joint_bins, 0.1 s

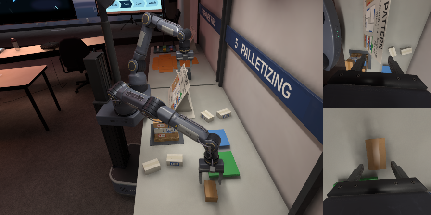R joints 35 71 17 32 -47 66 -112, 604 -558 51, 2 -20 -98, -100 -10 0, 82. L joints -24 23 6 88 -20 79 -44, 435 75 362, 0 0 -100, 98 18 0, 66. Torso joints 582. Base. Camera 530 -1178 919, -18 80 -57, 98 17 -7

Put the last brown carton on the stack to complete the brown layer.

128 131 128 126 128 127 127 190 128 128 128 128 128 128 128 152 128 128 128 128
